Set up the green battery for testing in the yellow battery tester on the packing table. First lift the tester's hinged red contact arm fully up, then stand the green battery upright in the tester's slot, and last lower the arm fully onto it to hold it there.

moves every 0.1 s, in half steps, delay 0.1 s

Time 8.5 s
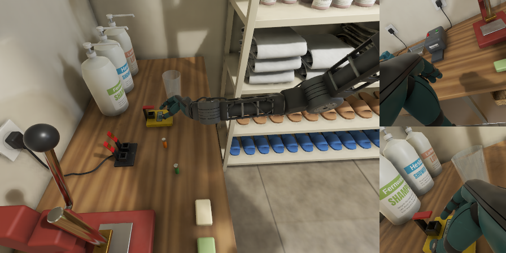C548 R464628387413550497497500600022t515521624i516572625m506544574r490540566e597599368 L557590238495600505593503538096t515512623i521394624m504394625r487393622e645576187

Rt500507499i500493499
R498500501t500501500i500503501
R487504500t501507499i501493499m500500499
R474508501t500498501i500504501m500500501
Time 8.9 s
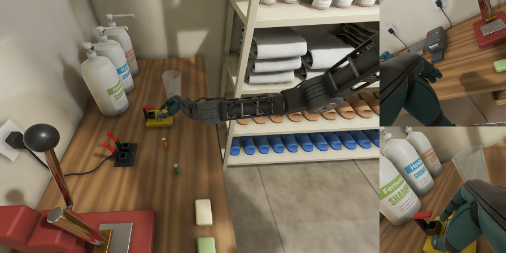C548 R464629387413550497497500600016t515525624i516568625m506544574r490540566e596599368 L557590238495600505593503538096t515512623i521394624m504394625r487393622e645576187

R467506499
R470500499m500500501
R482488500t500498500
R492474499
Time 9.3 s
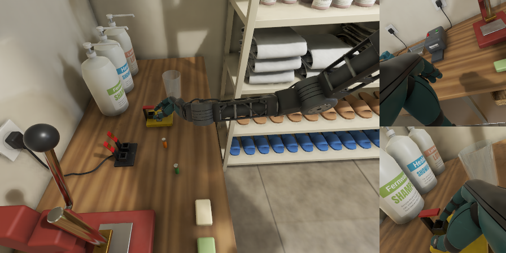C548 R458629387413550497497500600018t515524625i516570626m506544575r490540566e591598366 L557590238495600505593503538096t515512623i521394624m504394625r487393622e645576187

R492462499
R487458500e488492510
R477460501e478488508
R470466499e470488502
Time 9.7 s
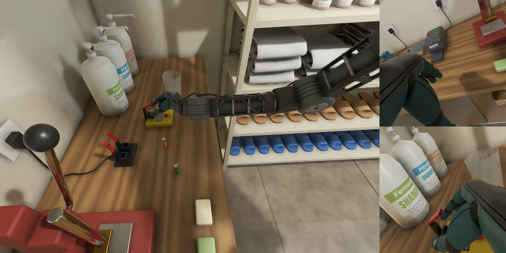C548 R456623387413550497497500600019t515523624i516571626m506544574r490540566e589597367 L557590238495600505593503538096t515512623i521394624m504394625r487393622e645576187

R466476497e465490496
R466486497e465490493
R467494499e468490493
R476494500e475492495
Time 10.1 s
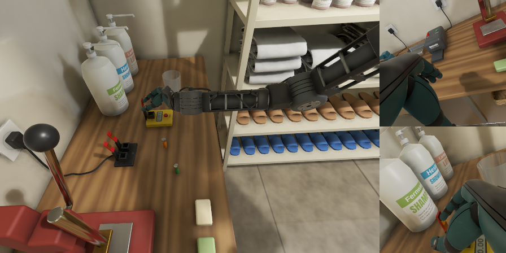C548 R448617387413550497497500600019t515523624i516571626m506544574r490540566e581594367 L557590238495600505593503538096t515512623i521394624m504394625r487393622e645576187

R503492500e500500503
R528488502e525506510
R541488502e536510514
R535486501
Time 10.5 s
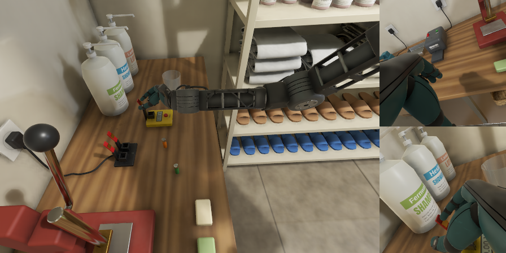C548 R449615387413550497497500600019t515523624i516571626m506544574r490540566e582594367 L557590238495600505593503538096t515512623i521394624m504394625r487393622e645576187

R520490502
R506496500
R500500500500502500500
hold
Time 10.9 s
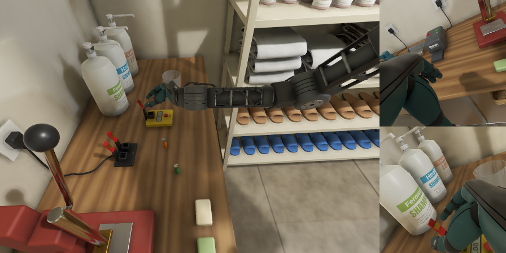C548 R454613387413550497497500600019t515523624i516571626m506544574r490540566e587596369 L557590238495600505593503538096t515512623i521394624m504394625r487393622e645576187

hold
R514504483500498497500
R530506464500494494500
R549512440501490492500e544514499
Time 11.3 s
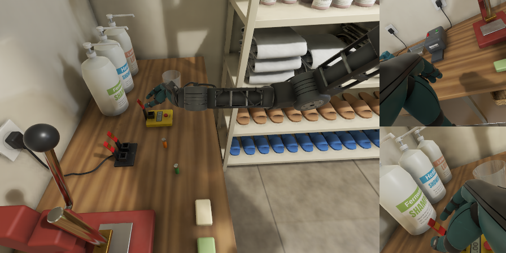C548 R456614385414551497496500600019t515523624i516571626m506544574r490540566e590597368 L557590238495600505593503538096t515512623i521394624m504394625r487393622e645576187

R561514427502490490500e552514500
R567516419501488489500e556514495
R569516415502488487500e555514490
R569516412502488487500e552512490
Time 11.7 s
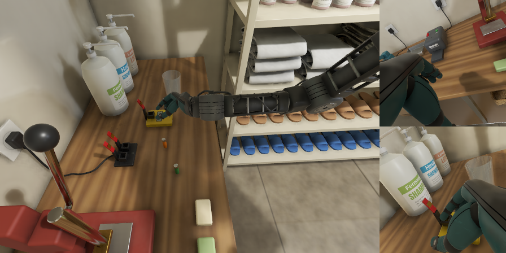C548 R467617371418557492489499599019t515523624i516571626m506544574r490540566e598599368 L557590238495600505593503538096t515512623i521394624m504394625r487393622e645576187

R569516412502488487500e549510490
R569516415501486489500e548508488
R568516416501486489500e545506485
R565516416501488489500e538502489
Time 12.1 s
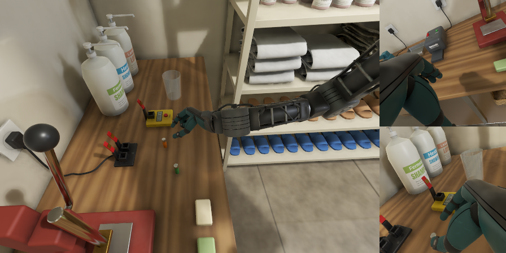C548 R484621350425565485479499598019t515523624i516571626m506544574r490540566e611602364 L557590238495600505593503538096t515512623i521394624m504394625r487393622e645576187

R562514421501490489500e519494513
R550512439502490490500e510494518
R533508459502492493500e509498508
R517504477e504500499
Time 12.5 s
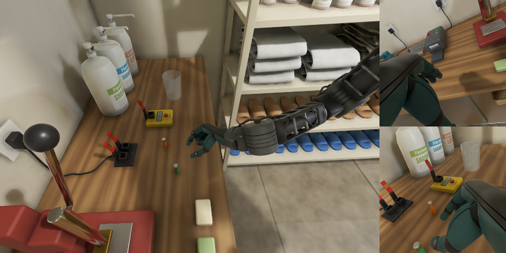C548 R496624335432570480472499596019t515523624i516571626m506544574r490540566e615601366 L557590238495600505593503538096t515512623i521394624m504394625r487393622e645576187

hold
R500500500
hold
R497502500
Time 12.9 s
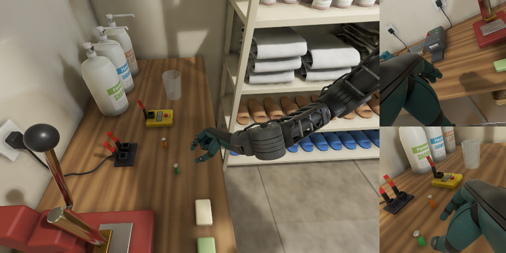C548 R498624333432571480471500596019t515523624i516571626m506544574r490540566e615601366 L557590238495600505593503538096t515512623i521394624m504394625r487393622e645576187

R486514496
R474526494
R463536487
R456540485
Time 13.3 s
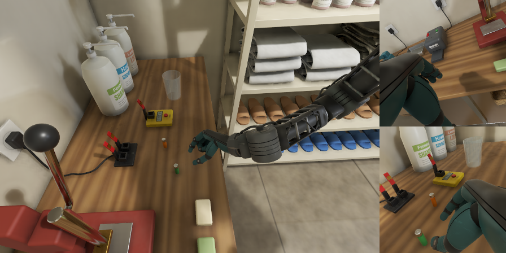C548 R495627332432571480471500596019t515523624i516571626m506544574r490540566e613602364 L557590238495600505593503538096t515512623i521394624m504394625r487393622e645576187

R460534487
R465522490
R471514491e471500491
R474512491
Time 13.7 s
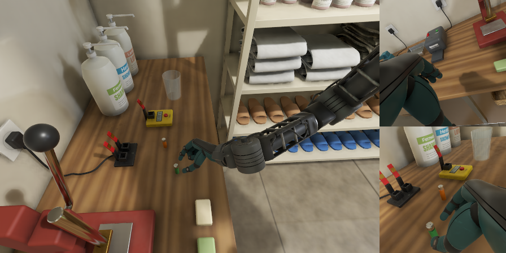C548 R486634329432571480471500596019t515523624i516571626m506544574r490540566e605603359 L557590238495600505593503538096t515512623i521394624m504394625r487393622e645576187

R483506496
hold
hold
hold
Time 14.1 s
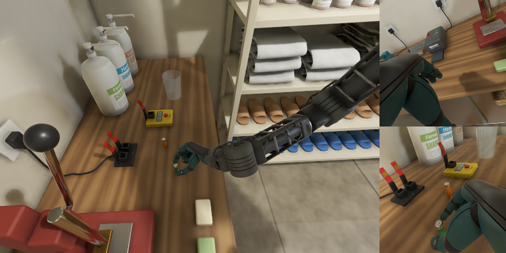C548 R483635329432571480471500596019t515523624i516571626m506544574r490540566e603603358 L557590238495600505593503538096t515512623i521394624m504394625r487393622e645576187

hold
Rt500506500i500494500
hold
Ri500493500
Rt500505500i500493500
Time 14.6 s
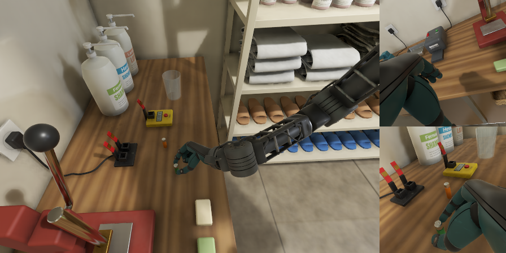C548 R483635329432571480471500596012t515528624i516566626m506544574r490540566e603603358 L557590238495600505593503538096t515512623i521394624m504394625r487393622e645576187

Rt500504500i500493500
Rt500504500i501493500
Rt500504500i501493500
Rt500502500i501496500
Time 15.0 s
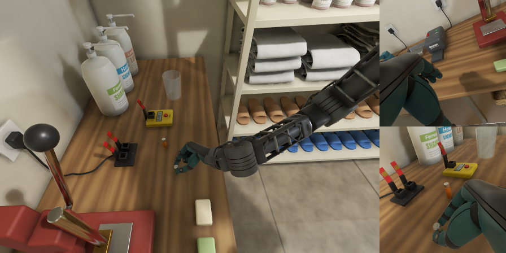C548 R483635329432571480471500596004t515532625i516558627m506544574r490540566e603603358 L557590238495600505593503538096t515512623i521394624m504394625r487393622e645576187

Rt500504499i500494498m500500499
Rt500506498i500493497m500500497r500500497
Rt501509497i501492497
Rm500500497r500500497
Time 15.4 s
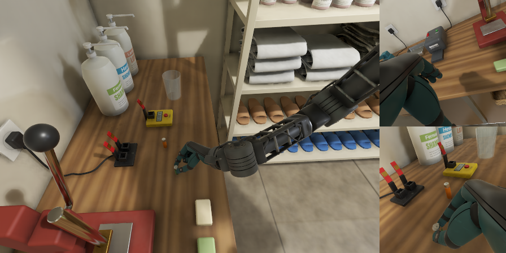C548 R483635329432571480471500596003t515532624i516557626m506544572r490540563e603603358 L557590238495600505593503538096t515512623i521394624m504394625r487393622e645576187

Rt500508498i501492498m500500497r500500497
R502488499m500500497
R506468500500502500500
R502446512500506500500m500500497r500501498
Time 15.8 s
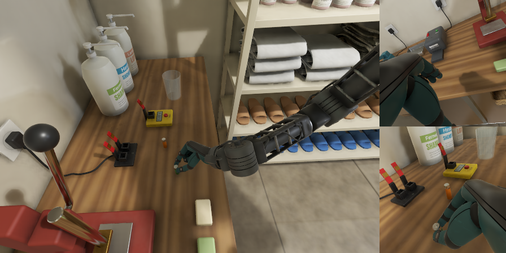C548 R483634329432571480471500596003t515533624i516557626m506544569r490540561e603603358 L557590238495600505593503538096t515512623i521394624m504394625r487393622e645576187

R496434529500510500500e491498508
R484436555500510500500e484494519
R469454581500510500500e481490527
R461470599500512500500e476486531
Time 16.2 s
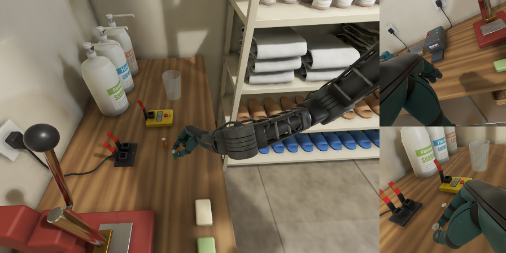C548 R480620340431571485478500598003t515533624i516556626m506544567r490541559e600602362 L557590238495600505593503538096t515512623i521394624m504394625r487393622e645576187

R456478603500512500500e473486531
R456482603500510500500e475486529
R459486603501510502500e474484528
R459492603501512502500e472482526
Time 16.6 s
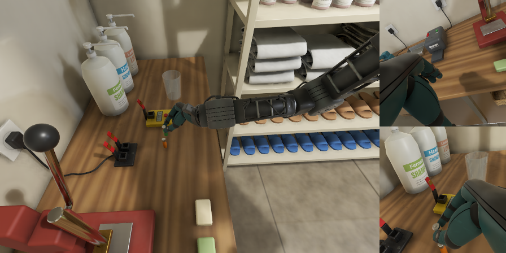C548 R471616362430571490486500599003t515533624i516556626m506544567r490541559e595599368 L557590238495600505593503538096t515512623i521394624m504394625r487393622e645576187

R458498604500512500500e468482524
R459502603500510500500e467482523
R459504600500510500500e467480520
R461510586500508500500e465480514
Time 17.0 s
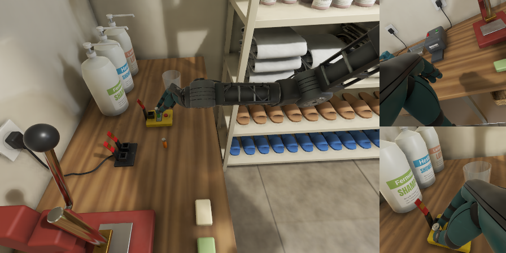C548 R463616381429571495493500600003t515533624i516556626m506544567r490541559e590596372 L557590238495600505593503538096t515512623i521394624m504394625r487393622e645576187

R461516559502506499500e463484506
R463524531502504499500e465488496
R465528511t501508498r500501500
R476524502
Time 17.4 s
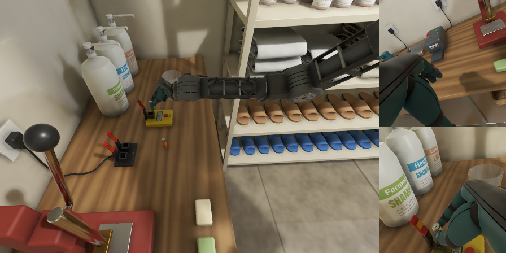C548 R454621393430571498497500600003t515533624i516556626m506544567r490541559e580591373 L557590238495600505593503538096t515512623i521394624m504394625r487393622e645576187

hold
hold
hold
hold
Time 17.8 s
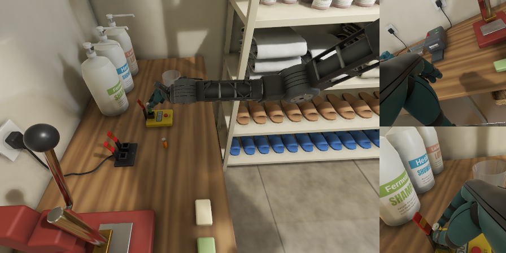C548 R453622393430571498497500600003t515533624i516556626m506544567r490542559e579591372 L557590238495600505593503538096t515512623i521394624m504394625r487393622e645576187

R498502501496500501500
R500506506488500502500
R501508507488500502500
R501510504493500501500
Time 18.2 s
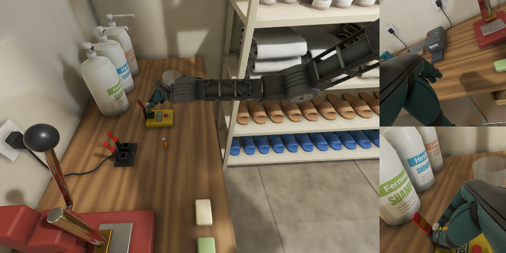C548 R453623394429570494497505600003t515533624i516556626m506544567r490542559e579591372 L557590238495600505593503538096t515512623i521394624m504394625r487393622e645576187

R500510500
R500512500
R500512500
R500512500
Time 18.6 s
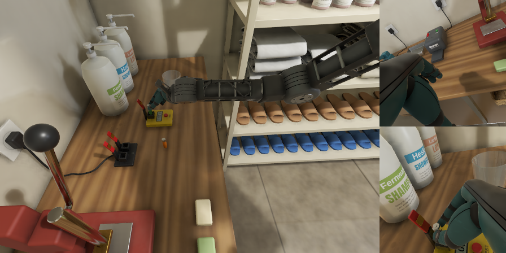C548 R453626394429570493497507600003t515533624i516556626m506544567r490542559e579592372 L557590238495600505593503538096t515512623i521394624m504394625r487393622e645576187

R500510500
R500510500t502508498
R500512500
R500512500
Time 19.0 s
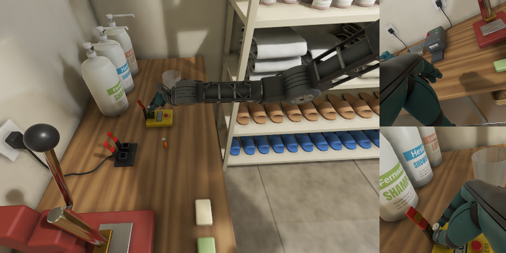C548 R453628394429570493497507600003t515533624i516556626m506544567r490542559e579592371 L557590238495600505593503538096t515512623i521394624m504394625r487393622e645576187

R500512500
R502510499
R502508499
R500506500
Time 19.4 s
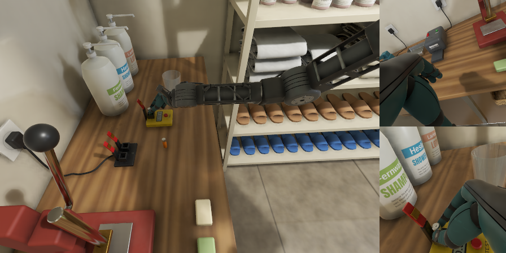C548 R453630394429570493497506600003t516533624i516556626m506544567r490542559e579592371 L557590238495600505593503538096t515512623i521394624m504394625r487393622e645576187

hold
R500500500
hold
hold
